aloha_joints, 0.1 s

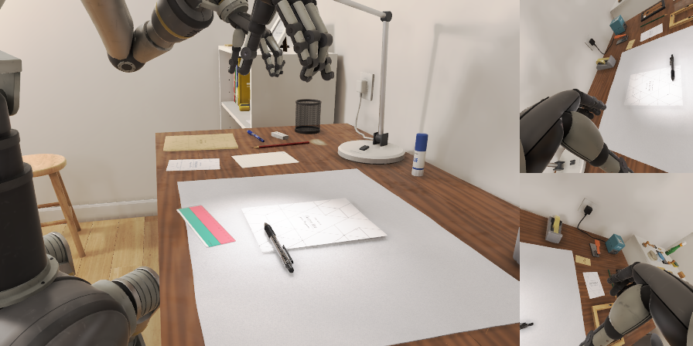R joints 90 15 -81 100 -138 92 -100, 600 62 278, 0 0 -100, 100 0 0, 78, tips 13 -10 103, 16 89 104, 3 72 103, -11 77 103, -23 83 88. L joints -22 34 50 143 57 -86 4, 349 392 238, 0 0 -100, -100 0 0, 81, tips 13 10 103, 18 -89 104, 3 -89 105, -11 -90 102, -24 -88 86. Torso joints 233. Camera 826 -351 320, -50 81 -32, 85 53 0
[-0.380, 0.600, 0.869, 2.499, 1.001, -1.493, 0.076, 1.00, 0.013, 0.010, 0.103, 0.018, -0.089, 0.104, 0.003, -0.089, 0.105, -0.011, -0.090, 0.102, -0.024, -0.088, 0.086, 1.565, 0.254, -1.407, 1.741, -2.416, 1.613, -1.747, 0.97, 0.013, -0.010, 0.103, 0.016, 0.089, 0.104, 0.003, 0.072, 0.103, -0.011, 0.077, 0.103, -0.023, 0.083, 0.088, 0.233]

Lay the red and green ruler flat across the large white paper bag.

[-0.380, 0.600, 0.869, 2.499, 1.001, -1.493, 0.076, 1.00, 0.013, 0.010, 0.103, 0.018, -0.089, 0.104, 0.003, -0.089, 0.105, -0.011, -0.090, 0.102, -0.024, -0.088, 0.086, 1.565, 0.253, -1.407, 1.741, -2.416, 1.612, -1.747, 0.76, 0.013, -0.010, 0.103, 0.014, 0.089, 0.104, 0.005, 0.036, 0.066, -0.009, 0.033, 0.059, -0.017, 0.031, 0.061, 0.233]
